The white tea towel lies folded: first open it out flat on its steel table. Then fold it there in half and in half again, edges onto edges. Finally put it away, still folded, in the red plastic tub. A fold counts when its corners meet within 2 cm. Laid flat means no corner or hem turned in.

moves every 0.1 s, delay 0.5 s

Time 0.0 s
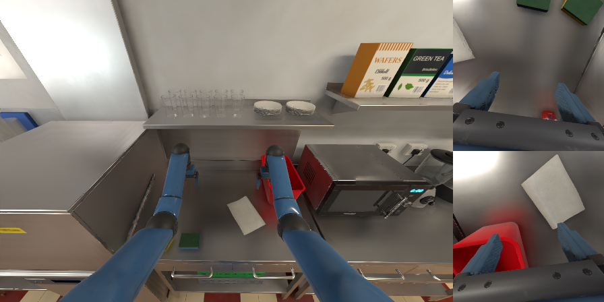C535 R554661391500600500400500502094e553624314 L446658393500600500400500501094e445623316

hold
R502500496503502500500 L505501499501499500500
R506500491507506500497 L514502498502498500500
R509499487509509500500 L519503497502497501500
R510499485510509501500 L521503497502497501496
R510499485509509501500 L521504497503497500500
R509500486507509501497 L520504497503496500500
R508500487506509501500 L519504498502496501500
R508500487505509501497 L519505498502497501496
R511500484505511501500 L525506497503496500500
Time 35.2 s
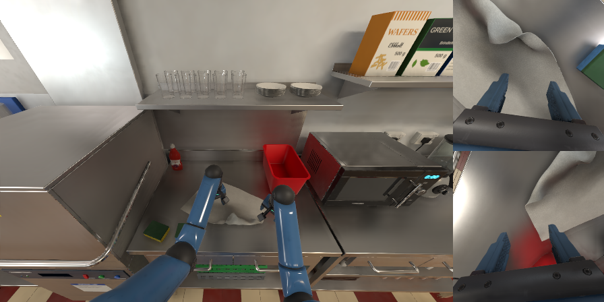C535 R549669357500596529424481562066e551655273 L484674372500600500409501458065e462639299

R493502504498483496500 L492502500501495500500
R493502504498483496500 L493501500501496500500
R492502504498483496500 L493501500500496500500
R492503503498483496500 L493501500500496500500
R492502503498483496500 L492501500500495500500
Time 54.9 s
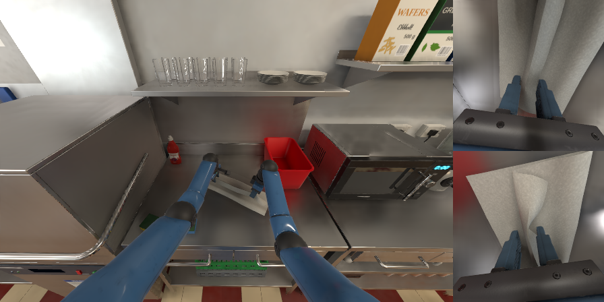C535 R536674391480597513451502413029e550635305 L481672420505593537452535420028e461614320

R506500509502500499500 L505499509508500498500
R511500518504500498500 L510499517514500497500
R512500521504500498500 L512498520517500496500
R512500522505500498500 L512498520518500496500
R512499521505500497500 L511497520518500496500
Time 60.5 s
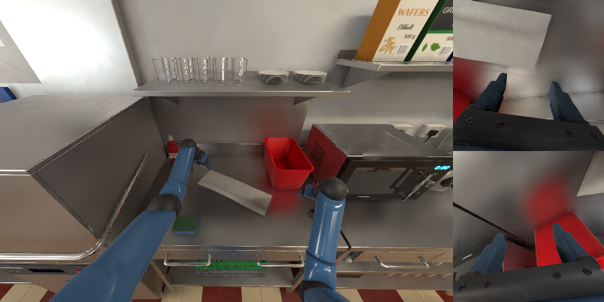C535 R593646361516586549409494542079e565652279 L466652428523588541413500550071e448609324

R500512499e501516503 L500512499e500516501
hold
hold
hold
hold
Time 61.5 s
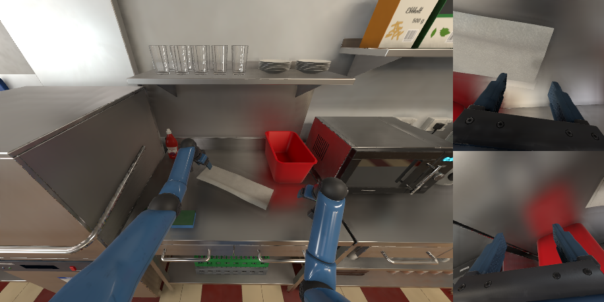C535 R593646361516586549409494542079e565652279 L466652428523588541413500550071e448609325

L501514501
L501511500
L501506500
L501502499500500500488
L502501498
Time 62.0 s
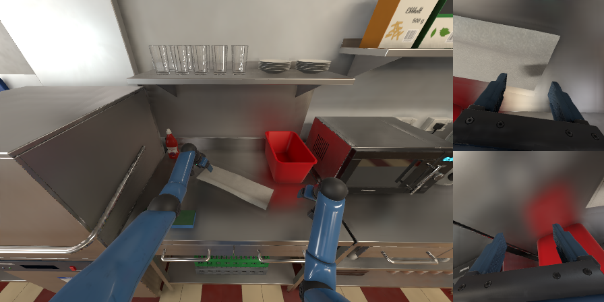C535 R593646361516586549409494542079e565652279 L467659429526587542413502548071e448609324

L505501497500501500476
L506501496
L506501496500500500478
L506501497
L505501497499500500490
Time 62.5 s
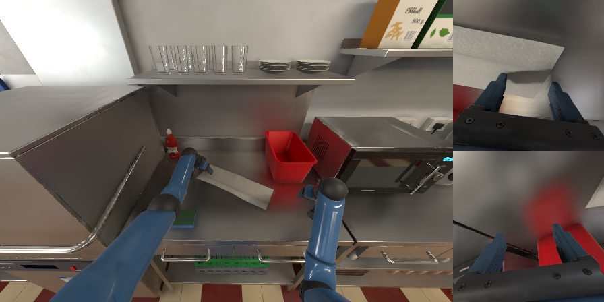C535 R593646362516586549409494542079e565652279 L467664429526586543412503548071e448610325

L505501497499500500490
L504501498500500500493
L504501498
L504501498500500500492
L504501497
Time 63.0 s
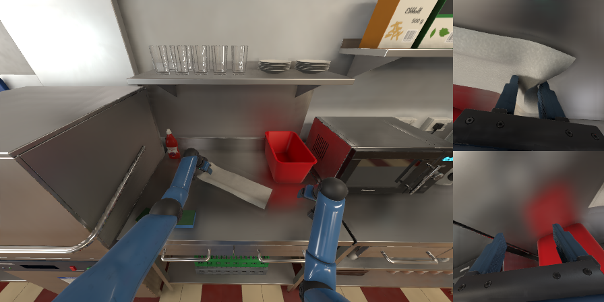C535 R593646362516586549409494542079e565652279 L470664428526586543412503548035e449613323

L504501498500500500495
L504501498500500500495
L503501498
L502501498
hold
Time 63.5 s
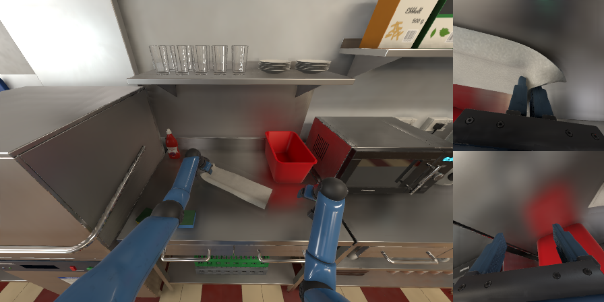C535 R593646362516586549409494542079e565652279 L472664426527586543412503548010e450614322

hold
hold
L507482496
L515463491
L520456488
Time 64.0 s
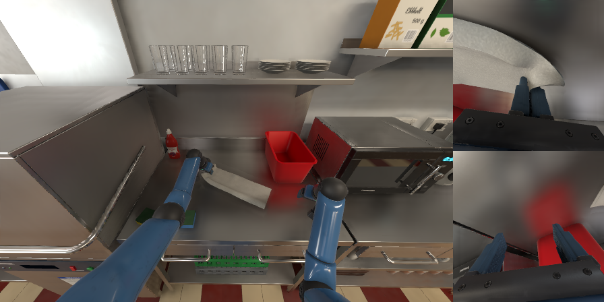C535 R593646361516586549409494542079e565652279 L474664425527586543412503548007e451616321

L523458487
L525461486
L528465484
L533471482
L536476479
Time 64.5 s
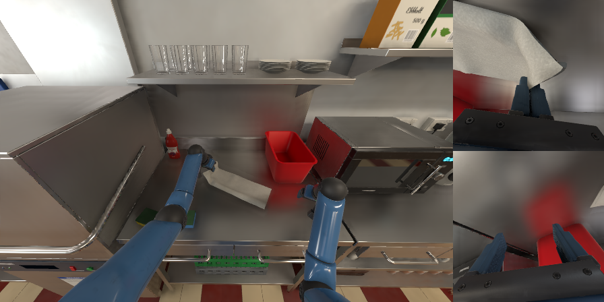C535 R593646361516586549409494542079e565652279 L479654422527586543412503548007e453617319

L538483477
L539489477
L540495476
L541499476
L541504476
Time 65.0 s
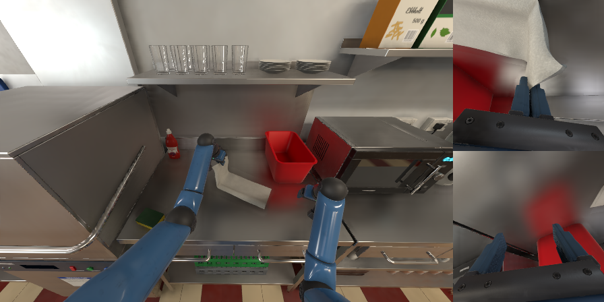C535 R593646361516586549409494542079e565652279 L494635413527586543412503548007e461618318

L538508478
L523506487
L507501496
hold
hold
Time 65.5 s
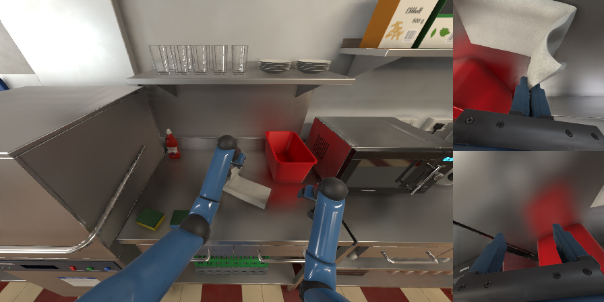C535 R593646361516586549409494542079e565652279 L517631400527586543412503548007e473621312

hold
hold
hold
hold
L511513493
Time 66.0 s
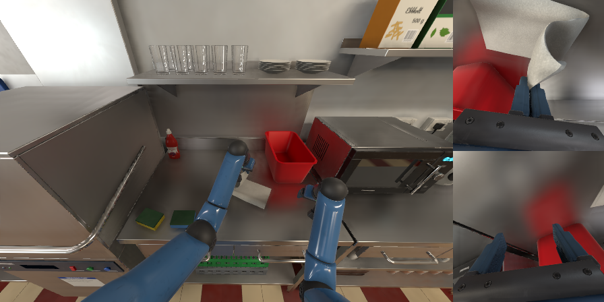C535 R593646361516586549409494542079e565652279 L525633395527586543412503548007e478622309

L522526486
L524532485
L521532488
L516531490
L512529492
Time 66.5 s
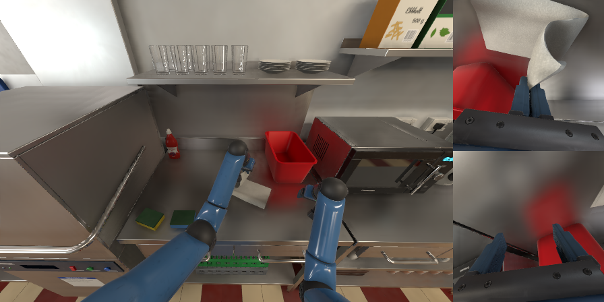C535 R593646361516586549409494542079e565652279 L525634395527586543412503548007e478622309

L509526495
L507523495
L504514497
hold
hold
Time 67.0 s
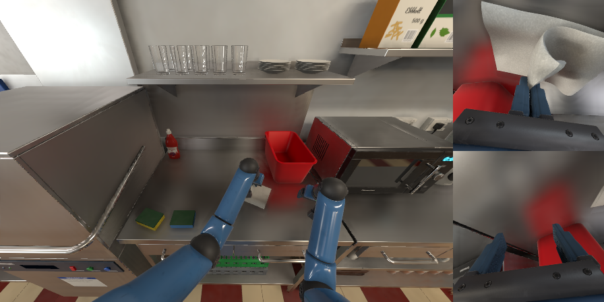C535 R593646361516586549409494542079e565652279 L537652388526587542412503548007e481629301

hold
hold
hold
hold
hold
hold
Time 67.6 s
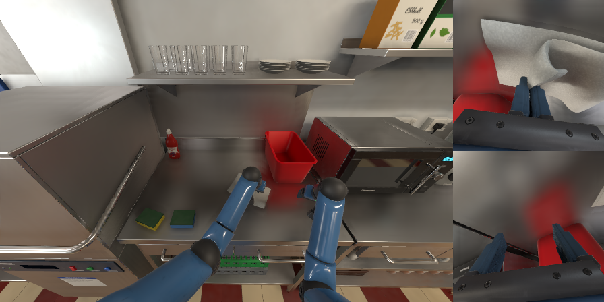C535 R593646361516586549409494542079e565652279 L539659387527586543412503548007e481632298

L498501501
L496501502500500500509
hold
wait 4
L501499500500500500512
hold
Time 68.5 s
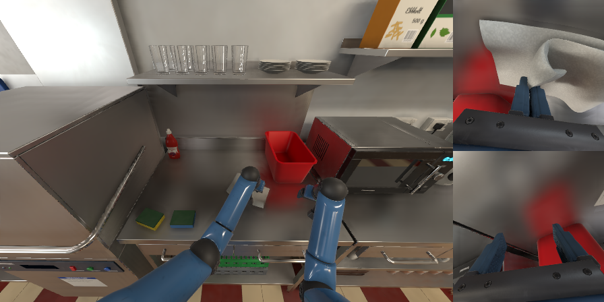C535 R593646361516586549409494542079e565652279 L538660387527586543412503548007e481632298

hold
L500500499
L501499499
L501499499
L503500498
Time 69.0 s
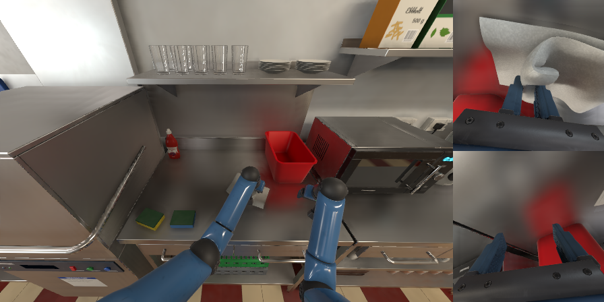C535 R593646361516586549409494542079e565652279 L538660387527587542412503548028e481632298

L511501493
L520501488
L525500486
L526499486
L523497487
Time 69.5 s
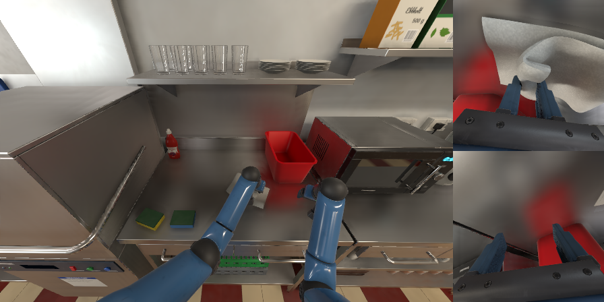C535 R593646361516586549409494542079e565652279 L539660387527586543412503548028e481632298

L518492490500500500503
L506479499
L495466508500500500519
L487464519
L485471524
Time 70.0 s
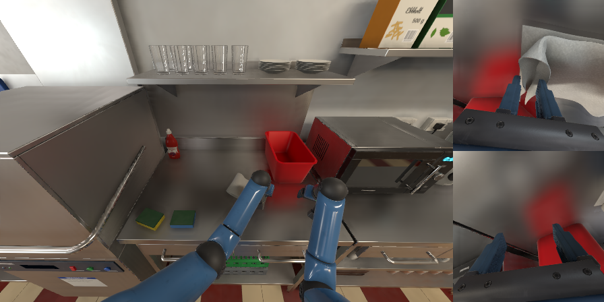C535 R593646361516586549409494542079e565652279 L549660381527587543412503548028e486631296

L490484516
L496495505
hold
hold
hold
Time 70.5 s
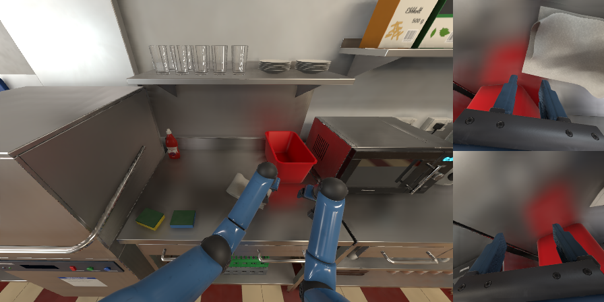C535 R593646361516586549409494542079e565652279 L551648383526586543412503548045e489625300

hold
hold
R493499501501501500497 L481498499500499501500
R487499502501501501493 L462495498499498501500
R484499502500500502500 L454495497499498502500
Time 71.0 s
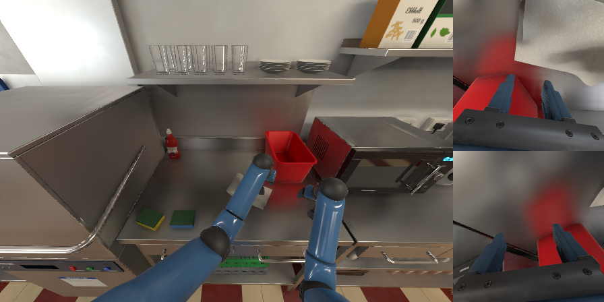C535 R593646361516586549409494542079e565652279 L548643387526587543412503548047e488622303

R484500502500500502496 L453495497499497502500
R485500502501500502500 L454496497499497502500
R486500502501501503495 L455496497499498502500
R485500502 L455495497498497502500
R485500502500500502496 L455495497498497503500
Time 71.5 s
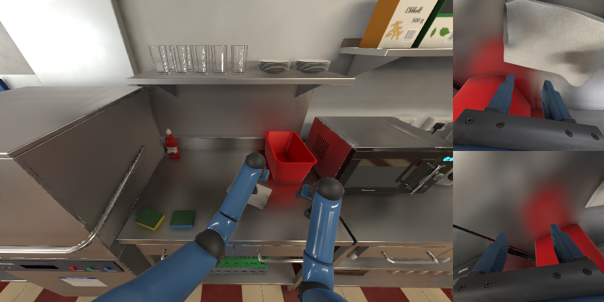C535 R589646362516586549410492542072e563652279 L538642387525587543411502546047e484625302

R484500502501500502500 L454496497499497503500
R484501502501500502497 L454495497499497502503
R483502502500500503500 L455496495500497502500
R482502502500500503500 L456496493501497502509
R480502502500500502500 L456498491503496502500
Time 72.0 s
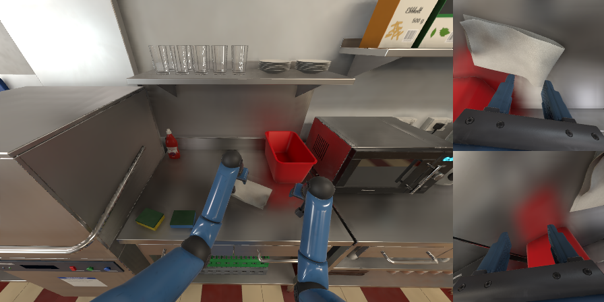C535 R581646363513586550410488543059e561652279 L513639385519589542409500542047e473633302

R479503502499500502496 L457498489505496502515
R478504503498499503500 L457499488505496502500
R477505503499499503500 L456499488505496502507
R477505503499499503500 L456499488505495502500
R478505503499499503495 L457498488505495502506
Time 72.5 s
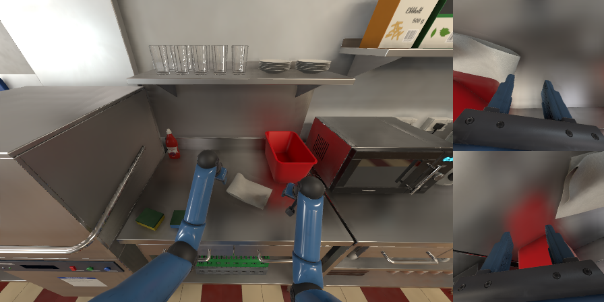C535 R572647365509586550411484543056e558653279 L487637383514589544407496536053e463638300

R478504503499499503500 L457498488505496502500
R478504502499499503500 L460499488505496502500
R487502501499500502500 L476500492503497501500
R496501500 L492500498
hold
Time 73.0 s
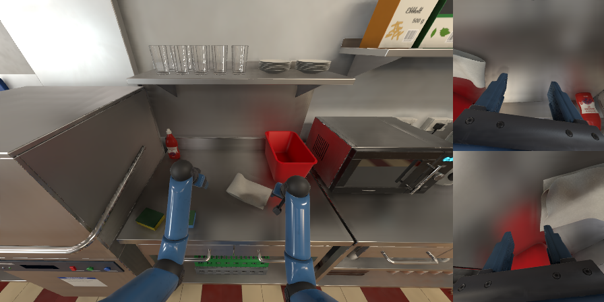C535 R559650367504587548412480542047e554653279 L463637376507584554404490528075e452646292

hold
hold
hold
R500503511495499502510
R500507522489499503520
